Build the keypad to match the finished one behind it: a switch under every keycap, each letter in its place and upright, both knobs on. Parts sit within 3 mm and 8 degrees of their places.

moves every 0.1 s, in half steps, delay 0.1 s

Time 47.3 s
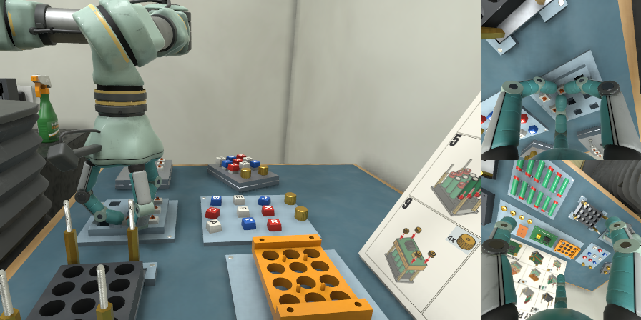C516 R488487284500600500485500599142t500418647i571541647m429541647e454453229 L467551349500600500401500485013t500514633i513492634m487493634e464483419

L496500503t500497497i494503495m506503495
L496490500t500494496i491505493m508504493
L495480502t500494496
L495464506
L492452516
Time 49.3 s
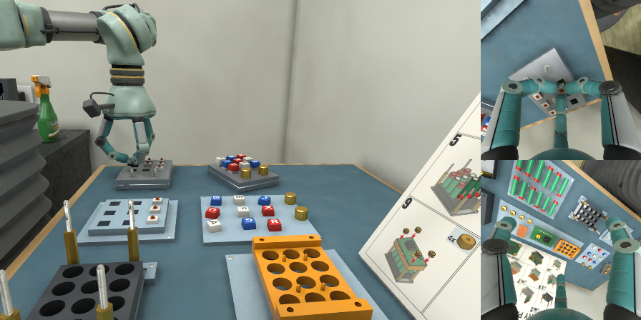C516 R489486284500600500485500599142t500418647i571541647m429541647e453453229 L451547401500600500401500485013t500515632i514493633m488493633e432478468

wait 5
L498498499
hold
Li490504493m508505494
L498498499
hold
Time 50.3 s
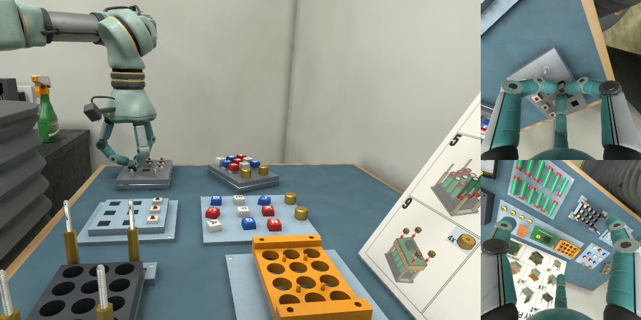C516 R489487284500600500485500599142t500418647i571541647m429541647e453453229 L451548401500600500401500485013t500515632i513493633m488493633e432479468

hold
L498500499500498500500t500491495i486507490m512507491
L498502499t500489493i483508487m515509488
L497506501i483509486m516509487
L497512501
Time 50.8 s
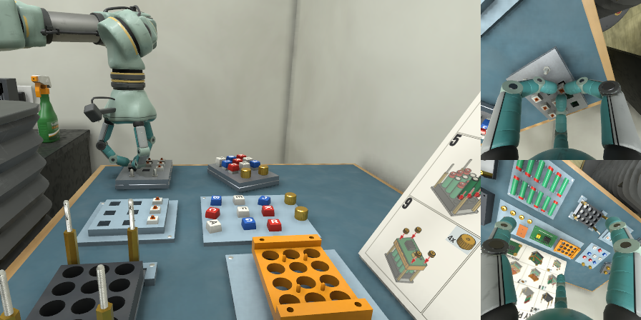C516 R489487284500600500485500599142t500418647i571541647m429541647e453453229 L451548401500600500401500484013t500515633i513493633m488493633e433480468

L497516501
L498520499
L498516499
L498512499
L498512499
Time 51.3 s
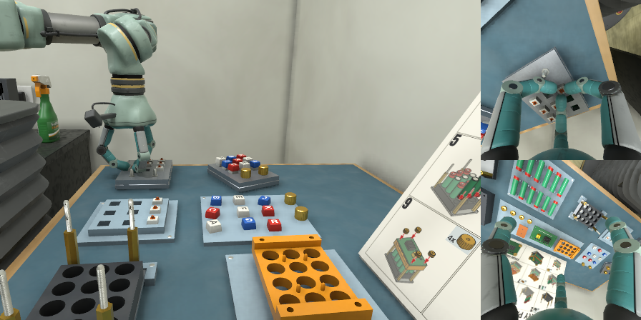C516 R488486284500600500485500599142t500418647i571541647m429541647e454453229 L451550401501600500401501484013t500515632i513493633m488493633e433481468

hold
L498506499
L498500499
L498498499
hold
Lt500488492i484509487
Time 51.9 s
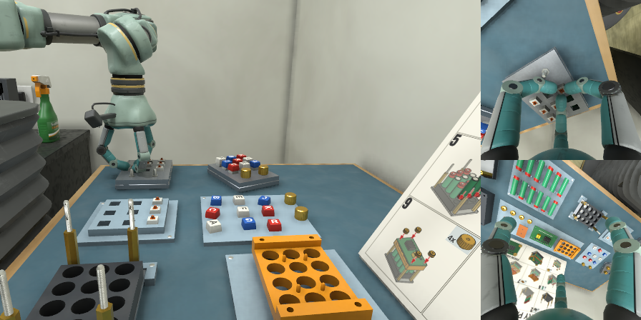C516 R489487284500600500485500599142t500418647i571541647m429541647e454453229 L451550401500600500401500484013t500515633i513493633m488493633e433481467

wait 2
L498496499t500494496i491505494m508505494
L498494499t500501500i499500500m500501500
L498486499t500502500i501499500m499499500
L499478497t500503500i503498500m497498500
L505468489t500504500i505498500m496497500
L513462477t500504500i504498500m495497500
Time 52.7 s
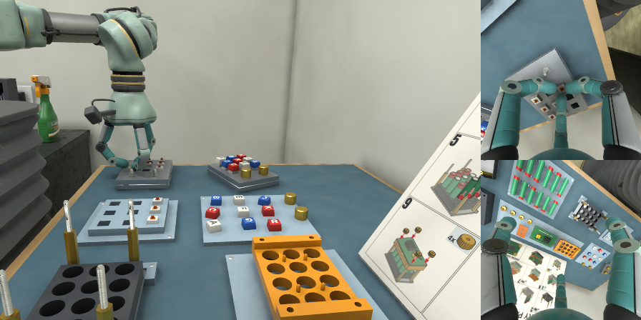C516 R489487284500600500485500599142t500418647i571541647m429541647e453453229 L451548401500600500401500484017t500517633i515492633m486492633e433480468

L529466452
L544472426
L561484398
L573492379500502500500
L573500373
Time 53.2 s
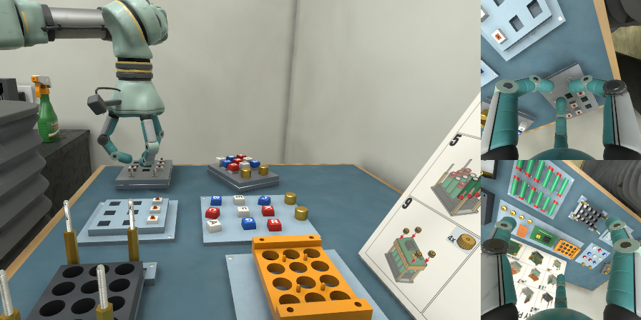C516 R489486284500600500485500599142t500418647i571541647m429541647e453453229 L459543389500600500401500484025t500520633i518490633m482490633e442476459

L567506381
L555516402
L541524427
L526532455
L511534477
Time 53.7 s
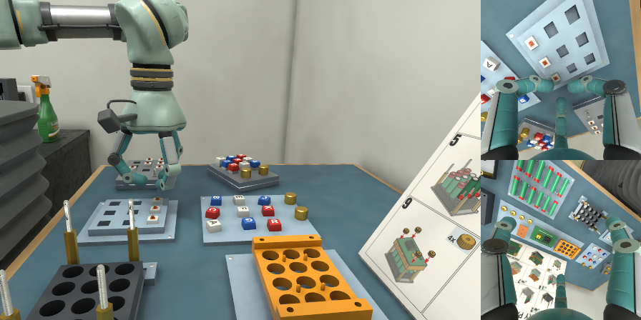C516 R489487284500600500485500599142t500418647i571541647m429541647e453453229 L471546368500600500401500485025t500520633i518490633m482490633e457477437

L503528493
L498518499
L497510501
hold
L497502501
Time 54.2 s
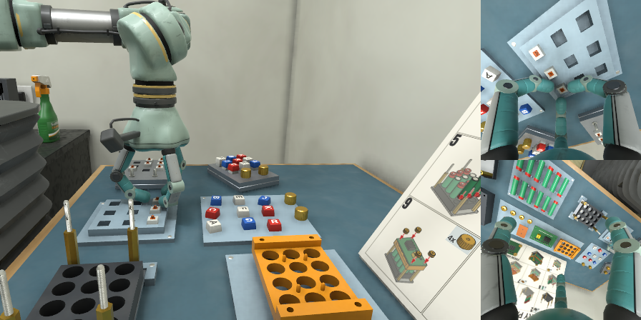C516 R489487284500600500485500599142t500418647i571541647m429541647e453453229 L472551366500600500401500485025t500520633i518490633m482490633e459481434

hold
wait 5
L498496504
hold
hold
hold
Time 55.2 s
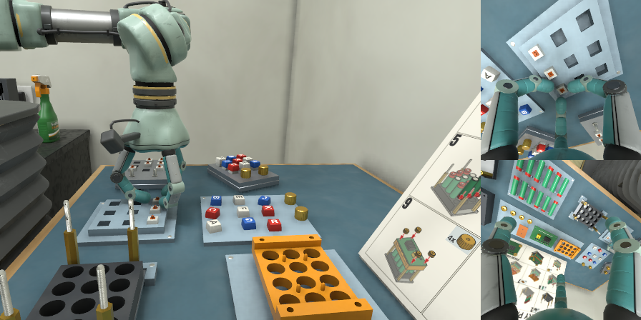C516 R489487284500600500485500599142t500418647i571541647m429541647e453453229 L473551366500600500401500485025t500520633i518490633m482490633e459481434

L497498501
hold
Lt500495500i496502500m504502500
L497502501t500494500i495502500m505502500
L497504501i495502500m505502500
Lt500496500i495503500m505503500
Lt500501500i495503500m505503500
Lt500501500i499501500m501501500
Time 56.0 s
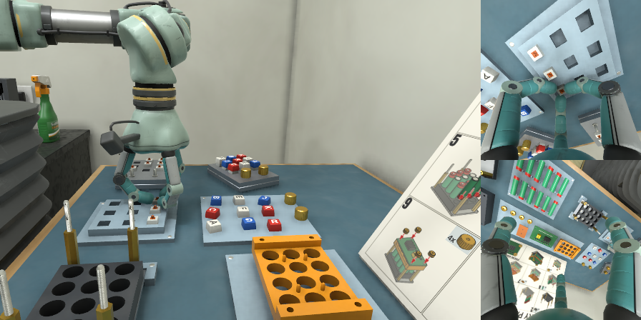C516 R489487284500600500485500599142t500418647i571541647m429541647e453453229 L472552366500600500401500485014t500515633i513492633m487492633e459482434

Lt500498498i496502497m504502497
Lt500495497i494503495m507503495
L496500503t500494496i491504493m509504493
L497492501
L496480503t500494497
L496466505
